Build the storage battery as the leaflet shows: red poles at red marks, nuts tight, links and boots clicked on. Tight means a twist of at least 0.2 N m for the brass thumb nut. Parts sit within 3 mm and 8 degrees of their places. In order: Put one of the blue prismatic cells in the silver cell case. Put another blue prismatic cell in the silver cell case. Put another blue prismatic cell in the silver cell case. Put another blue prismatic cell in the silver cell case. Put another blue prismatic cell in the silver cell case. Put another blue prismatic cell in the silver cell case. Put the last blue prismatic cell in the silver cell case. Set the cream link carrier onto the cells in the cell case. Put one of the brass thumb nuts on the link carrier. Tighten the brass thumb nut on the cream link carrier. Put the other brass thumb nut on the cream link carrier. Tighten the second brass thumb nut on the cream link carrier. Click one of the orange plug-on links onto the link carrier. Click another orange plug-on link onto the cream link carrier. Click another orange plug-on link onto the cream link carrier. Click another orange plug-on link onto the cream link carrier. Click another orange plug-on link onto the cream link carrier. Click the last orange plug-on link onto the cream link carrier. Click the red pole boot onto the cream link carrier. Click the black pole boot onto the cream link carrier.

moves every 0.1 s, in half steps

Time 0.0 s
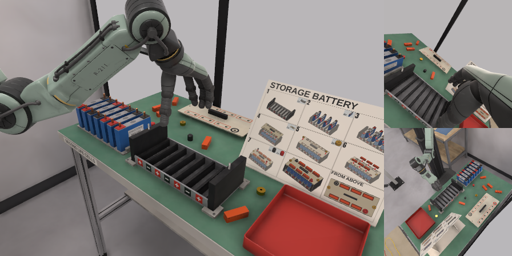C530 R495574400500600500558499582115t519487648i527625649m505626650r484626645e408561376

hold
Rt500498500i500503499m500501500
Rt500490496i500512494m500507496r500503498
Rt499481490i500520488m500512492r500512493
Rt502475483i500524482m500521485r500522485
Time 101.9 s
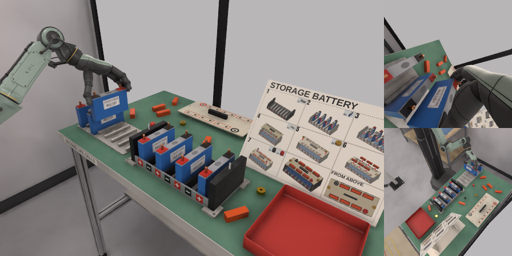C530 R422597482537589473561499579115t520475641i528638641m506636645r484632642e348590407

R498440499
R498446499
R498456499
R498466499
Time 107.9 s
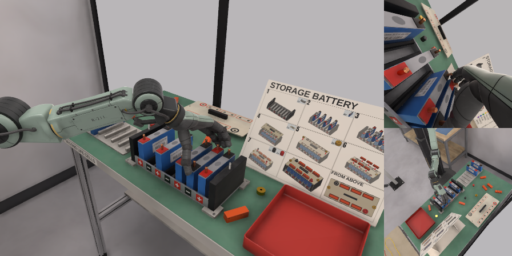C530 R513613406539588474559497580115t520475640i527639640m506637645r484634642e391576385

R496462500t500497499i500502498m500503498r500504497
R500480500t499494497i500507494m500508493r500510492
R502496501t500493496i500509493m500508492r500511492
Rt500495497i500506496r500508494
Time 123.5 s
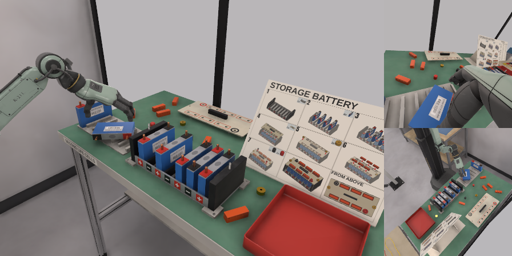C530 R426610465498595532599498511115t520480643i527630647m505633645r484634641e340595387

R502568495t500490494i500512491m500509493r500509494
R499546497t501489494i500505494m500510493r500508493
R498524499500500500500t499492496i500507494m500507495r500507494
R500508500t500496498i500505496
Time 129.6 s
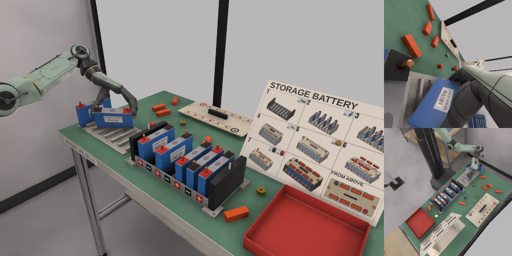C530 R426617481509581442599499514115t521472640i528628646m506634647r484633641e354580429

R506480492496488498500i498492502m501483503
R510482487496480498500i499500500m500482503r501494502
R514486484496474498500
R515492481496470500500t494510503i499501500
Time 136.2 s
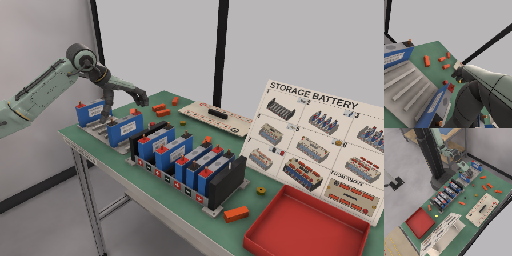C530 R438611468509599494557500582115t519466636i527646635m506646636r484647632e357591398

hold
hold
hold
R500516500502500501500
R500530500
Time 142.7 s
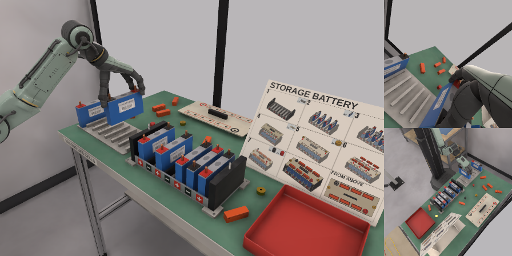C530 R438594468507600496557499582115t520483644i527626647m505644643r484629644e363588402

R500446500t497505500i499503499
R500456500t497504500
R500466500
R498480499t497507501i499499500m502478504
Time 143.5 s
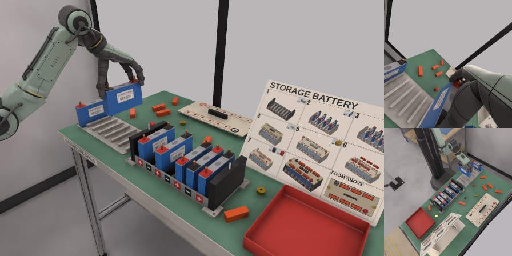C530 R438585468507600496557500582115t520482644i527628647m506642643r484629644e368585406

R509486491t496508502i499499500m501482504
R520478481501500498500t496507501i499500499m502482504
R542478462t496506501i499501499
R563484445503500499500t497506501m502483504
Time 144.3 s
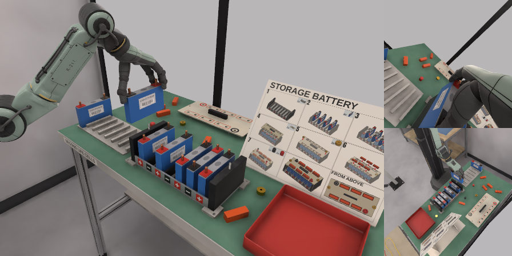C530 R462581447508600498556497583115t519482643i527628646m505642644r484629644e381580398

R574494435502502496500t497509502i499498501m502479504
R575494433503500497500t497510502
R575494433503500497500t497509502i499500500m501482504
R574494435502502496500t497507502
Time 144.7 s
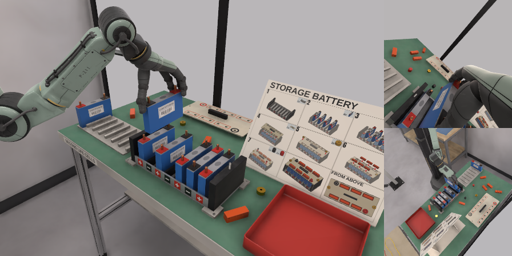C530 R477581434509600501556494582115t519481644i527627647m506642644r484629644e390576392

R574496435502502495500t497506501i499501499m501483504
R570506438t497506501i499502499
R550536453502500496500t497505500i499503499m501484503
R530568472
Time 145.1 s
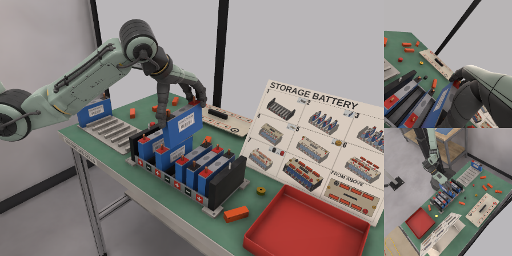C530 R493588420511599502557492582115t519480643i527630646m505641644r484629644e397571385

R512588488i500501500m501483504
R499588497t498509502i500497501m501480504
R495568502t498510503
R495540502m501483504
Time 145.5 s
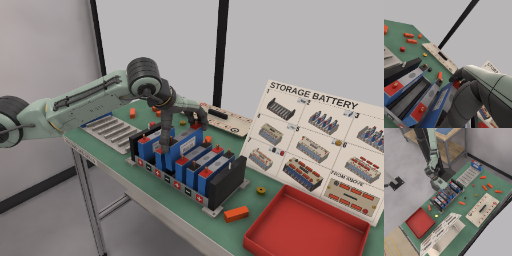C530 R494604419511599502557492582115t520480643i527628646m505641644r484629644e392575384

R497516503m501484503
hold
Rt497508501i499501499
Rt496507501m501484503
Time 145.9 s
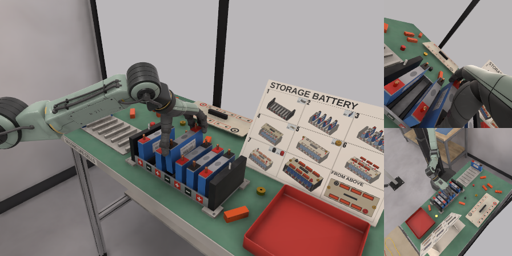C530 R494607419512599502557492582115t520481643i527628646m505642644r484629644e391576384

Rt496505500i499502499
Rt496508502i500500501m502481504
R498494499t497511502i500498501m501479504
R496492498t497512503i500496501
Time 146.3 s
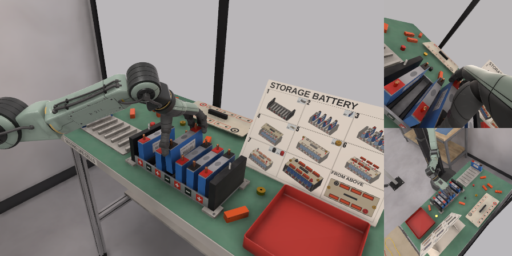C530 R494607419512599502557492582115t519481643i527628646m505641644r484629644e391576384

Rt497511502i499498500m501483503
Rt497509502i499501500
hold
hold
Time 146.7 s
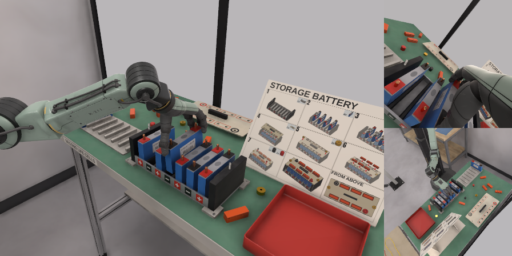C530 R494607419512599502557492582115t519481644i527628647m505642644r484629644e391576384

R498508499502500501500t497507501i499501499m501483504
R498518499t497505501i500502499
R495514498t497504500m501484503
R494502495
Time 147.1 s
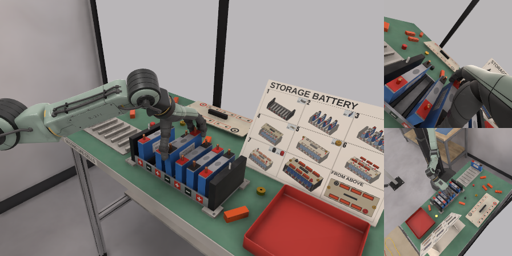C530 R493611419511599503557491582115t519480643i527629646m505642644r484629644e390576383

R494504495500498500500m501483504
R496508498t497508502i499498501m501480504
R498506499t497510503i499497501m501479504
hold
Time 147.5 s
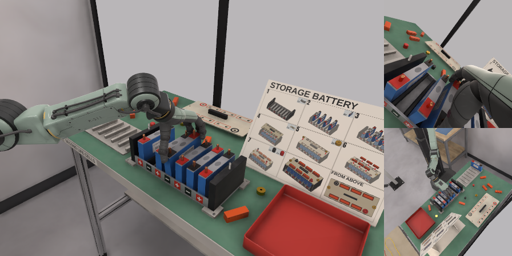C530 R493613419510599503556491582115t519480643i527628646m505641644r484629644e390577383

Rt497510502i500499500m501483503
Rt497509501i500501499m501484503
R498496499497500501500t497507501i500502499
R503504503495500502500t497506501
R506512507494500504500t497509502i499498501m501478504
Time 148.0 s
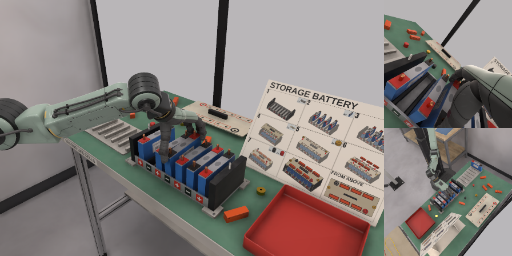C530 R493614419509600501556494582115t519481643i527629646m505642644r484629644e391576384

R505516509496500505500t497511502i499497501
R504512506497500503500
R501504503497500501500t497510502i500499500m502483503r500499500
R499504502
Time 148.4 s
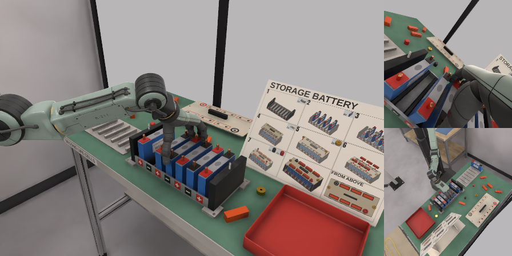C530 R494616420506600498556498583115t519481643i527627646m505641644r484629644e393574385

hold
Rt498509502m501481504
R498506499t497507501m501485503
R498504499t499502500m500495501
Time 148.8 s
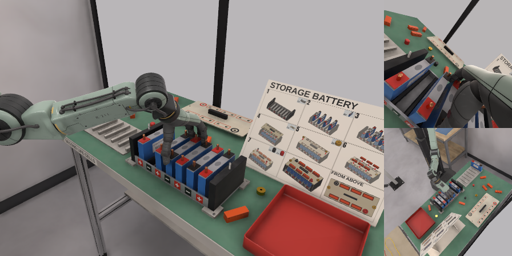C530 R494617420506600497556499583115t518481643i527627646m505642644r484629644e393574385

R498498499t500499500i500501500m500500499r500501500
R500482500t500499500
R500464500t500499499i500502499m501500500r500502499
R498454499t500499499m501500500
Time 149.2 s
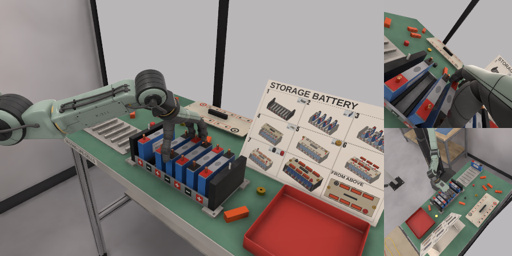C530 R494613420506600498556498583115t518480643i527628646m506643642r484630644e393574385

R498460499t499497498i500504497m500503498r500504497
R500478500t503492496i500510494m499503496r500508494
Rt502489495i500515491m499504494r500513490
R500498500t499492495m500502495r500512492
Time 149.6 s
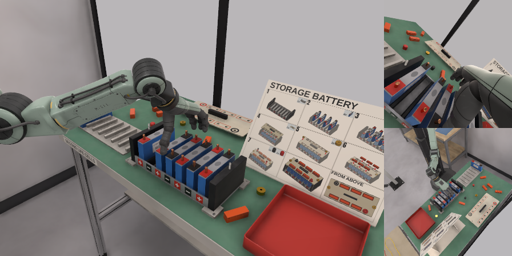C530 R494607420507600498556498583115t520473640i527636641m505646639r484636639e394573385

R500498500t499495497m500500498r500508495
hold
Rt501499499m500499500r500501499
hold
R502500501
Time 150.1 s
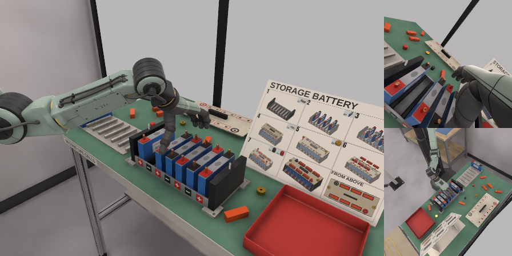C530 R494607420507600498556498583115t519467636i527645636m505646636r484646632e394573385

hold
R500500500
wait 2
R500496500
R500486500e500486500
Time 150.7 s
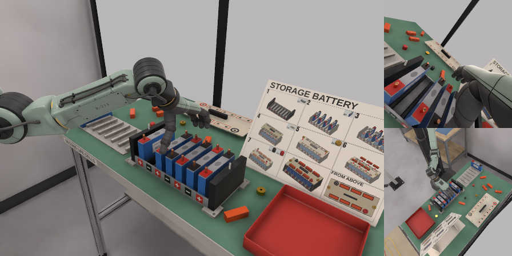C530 R494607420507600498556498583115t518467636i527645636m505646636r484646632e395573385

R500472500e500470500
R500458500e500460500
R498448499e502458501
R500450500e502458501
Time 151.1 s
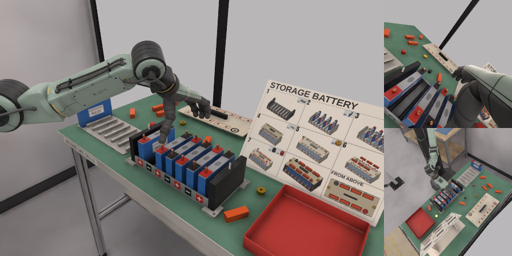C530 R494598420507600498556498583115t518467636i527645636m505646636r484646632e395565385

R500460500e500460500
R500460500e500460500
R500460500e500460500
R500460500e500460500
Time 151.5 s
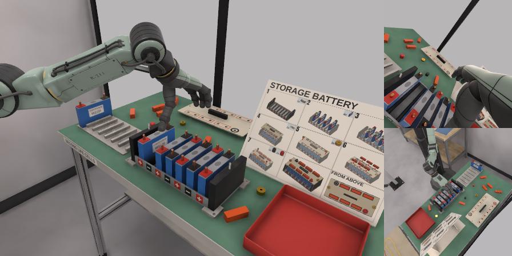C530 R494588420507600498556498583115t518467636i527645636m505646636r484646632e395556385

R500462500e500460500
R500462500e500460500
R500464500e498460499
R500476500e496464500
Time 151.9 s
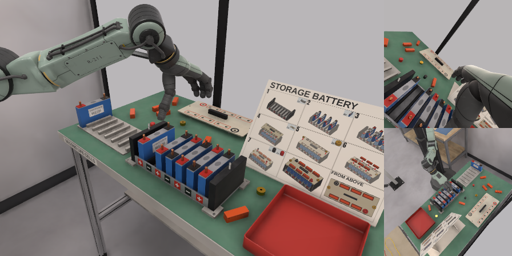C530 R494580420507600498556498583115t518467636i527645636m505646636r484646632e395547385

R500490500
hold
hold
hold
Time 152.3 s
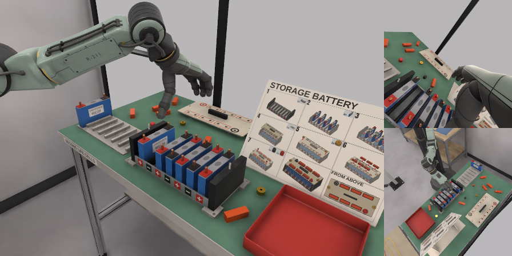C530 R494579420507600498556498583115t518467636i527645636m505646636r484646632e395545385

hold
hold
B500500495
B500500487
B500500477
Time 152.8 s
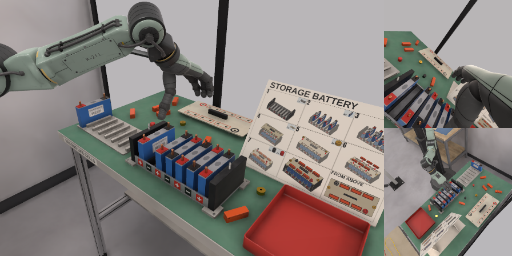C530 R495579417507600498558498582115t518467636i527645636m505646636r484646632e395545384

B500500468
R500500496 B500500460
B500500454
B500500448
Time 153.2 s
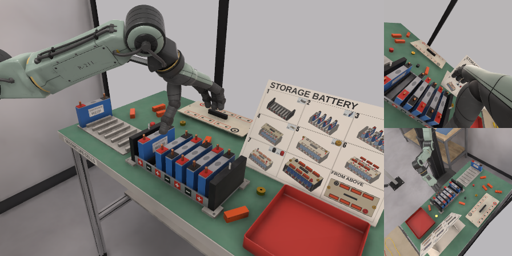C530 R500579399506600497566498575115t518467636i527645636m505646636r484646632e397545375

B500500443
B500500439
R501498498 B500500438
B500500437
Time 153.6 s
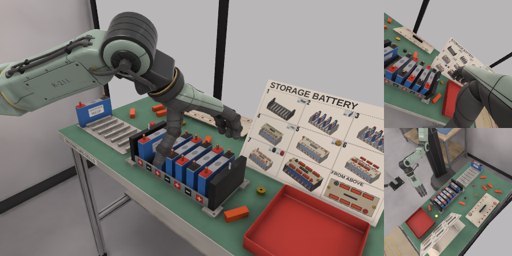C530 R503579361506600496580498560115t518467636i527645636m505646636r484646632e398545360

B500500437
B500500439
B500500443
R499500502 B500500448
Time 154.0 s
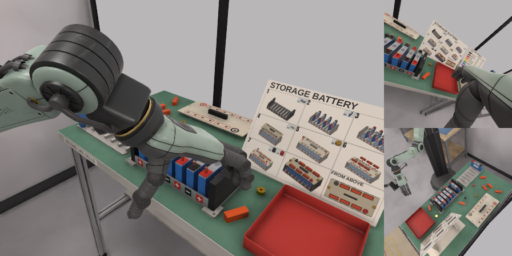C530 R500579326505600495590498544115t518467636i527645636m505646636r484646632e396545345

B500500454
B500500461
B500500468
B500500477
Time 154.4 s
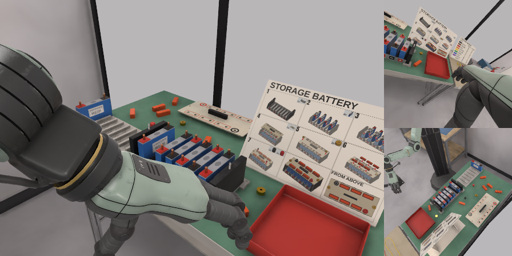C530 R494579304504600495594498533115t518467636i527645636m505646636r484646632e393545336

R501500503 B500500486
R502500505
B505500497
B513500492
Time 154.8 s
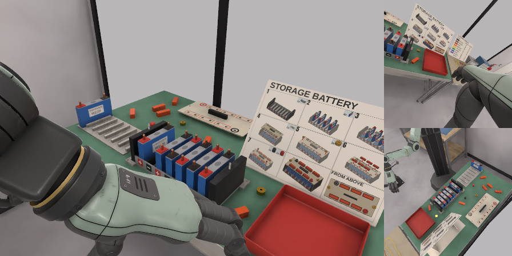C530 R492579300504600495595498530115t518467636i527645636m505646636r484646632e393545334

B521500486
B529500480
R504502500 B536499475
R503502499 B542499469
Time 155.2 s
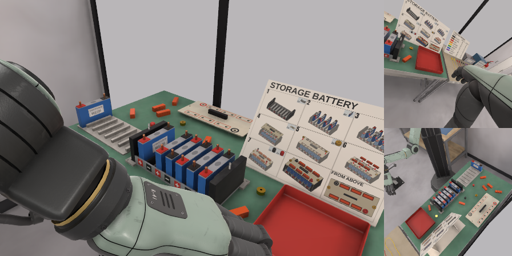C530 R500579293504600494597498524115t518467636i527645636m505646636r484646632e403545333

B548499467
R501500498 B553498464
B556498460
B559498460
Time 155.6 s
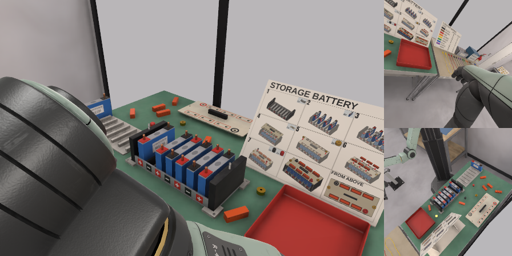C530 R514579278503600494599498513115t518467636i527645636m505646636r484646632e421545329

B561498459
B560497458
R498500499 B559497458
B557498462
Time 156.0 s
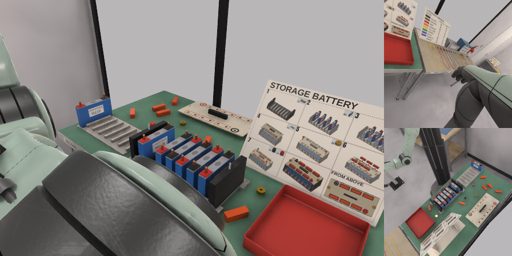C530 R527579259502600493600498500115t518467636i527645636m505646636r484646632e442545322

B554498465
B549498466
B544498470
R497498501 B538499475
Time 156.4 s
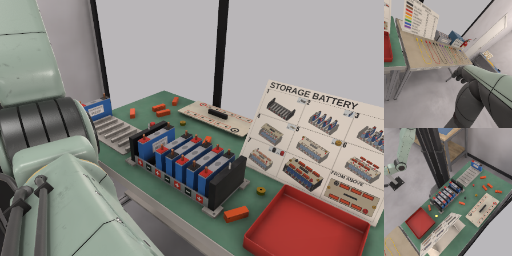C530 R537579243501600493599498489115t518467636i527645636m505646636r484646632e459545314

B531499480
B523499484
R498498504 B515499490
hold
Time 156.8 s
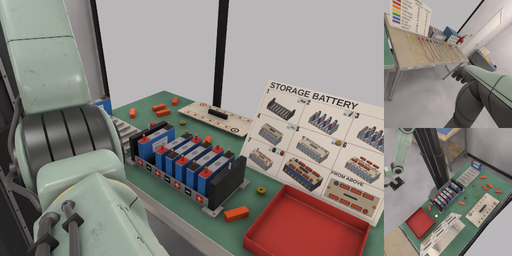C530 R541579235501600493599498484115t518467636i527645636m505646636r484646632e467545310

hold
hold
hold
hold
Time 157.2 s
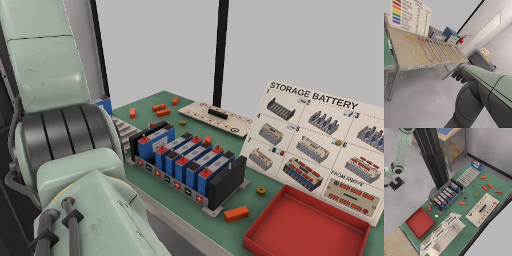C530 R541579235501600493599498484115t518467636i527645636m505646636r484646632e467545310

hold
hold
hold
R503500523500496500500 B500500500
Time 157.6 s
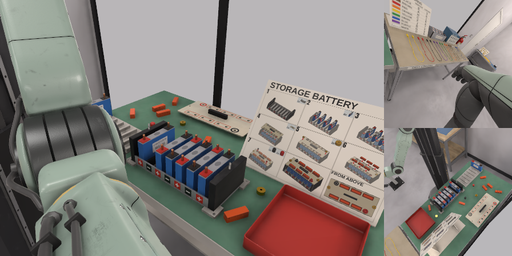C530 R541579235501600493599498484115t518467636i527645636m505646636r484646632e467545310

R508502550500492500500
R517504587497486501500
R524504621497480501500
R525504641499478502500
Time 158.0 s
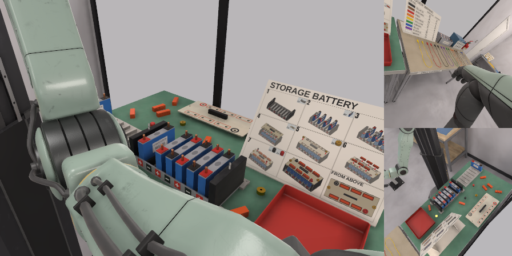C530 R544580249502600492600498493115t518467636i527645636m505646636r484646632e466552321

R526502646499476502500
R525504648500474500500
R523506647502474501500
R518506649501474503500
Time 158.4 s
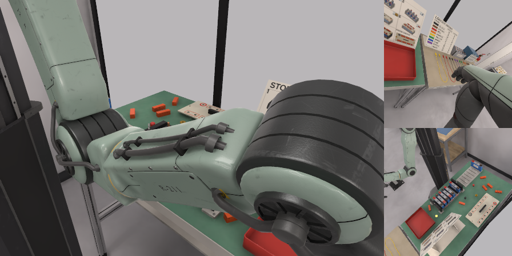C530 R550580286503600491599499514115t518467636i527645636m505646636r484646632e463559337

R511506650500472500500
R502506650500472500500
R493504649500470500500
R485504649500468500500
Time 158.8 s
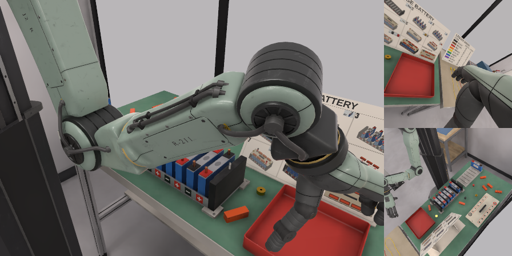C530 R551581319505599489594499534115t518467636i527645636m505646636r484646632e457564351

R478506648500468500500
R470508647500468500500
R464508646500468500500
R456508645502466501500
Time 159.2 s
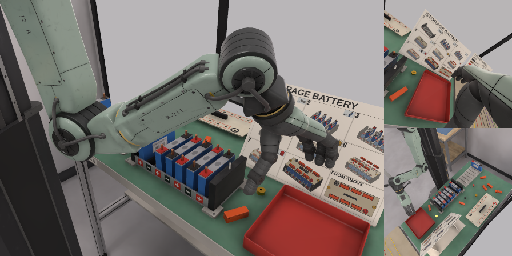C530 R545583352507599488583501556115t518467636i527645636m505646636r484646632e447566361

R448506641502466501500
R441506638501464498500
R438506635501464498500
R435506627502464501500
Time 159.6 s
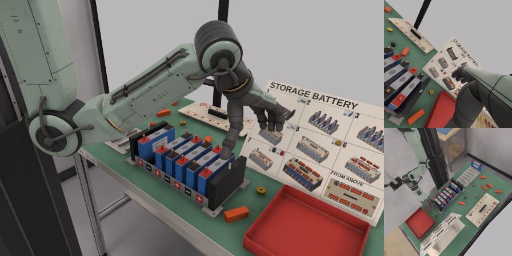C530 R534584380510599489567501574115t518467636i527645636m505646636r484646632e435567365

R432506619502462501500
R429506613503462499500
R424506608503462499500
R422504603501460498500
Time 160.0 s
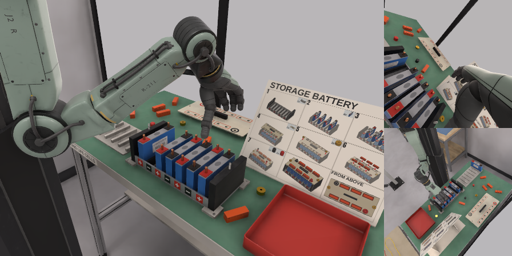C530 R517585409514599491541502591115t518467636i527645636m505646636r484646632e427567363

R420504598500460500500
R418504592502460501500
R414504588502458501500
R409504584502456501500
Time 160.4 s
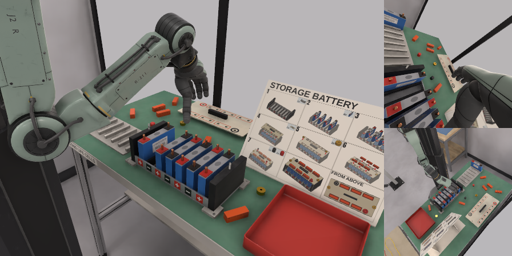C530 R499586430518598495511504599115t518467636i527645636m505646636r484646632e426567360

R402504580503456499500
R398504579504456500500
R394504577504452502500
R393504576502450501500
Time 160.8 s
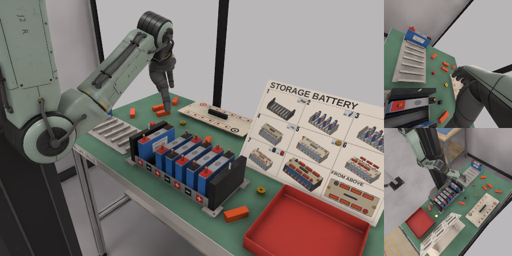C530 R476587448520598501477504597115t518467636i527645636m505646636r484646632e429567358

R390504577502448501500
R386506580502442501500
R385508579502434501500
R387510578504430502500
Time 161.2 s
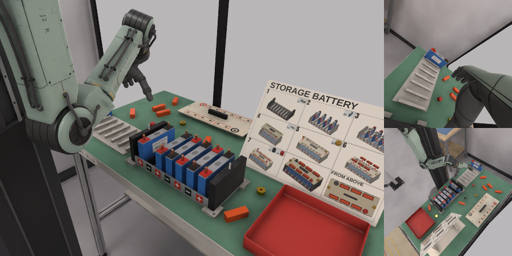C530 R451588466520598509437505577115t518467636i527645636m505646636r484646632e436567367

R392514574504428502500
R399518566504426502500
R409520560503424503500
R416522554503424503500
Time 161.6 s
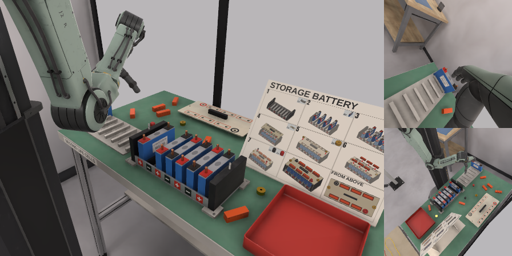C530 R428592480512597520405505532115t518467636i527645636m505646636r484646632e438565385

R422522550503424503500
R427522550501426503500
R432524548501430503500
R443524542501434503500
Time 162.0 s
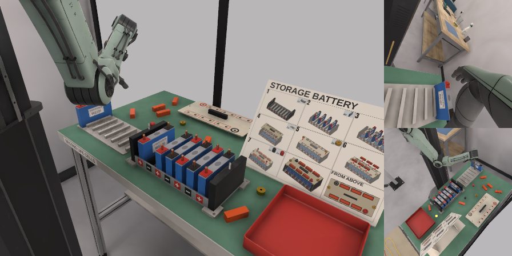C530 R413597490500597523402505482115t518467636i527645636m505646636r484646632e437558406

R453522536501438503500
R463522529501446503500
R469524523499454502500
R474528523500458500500
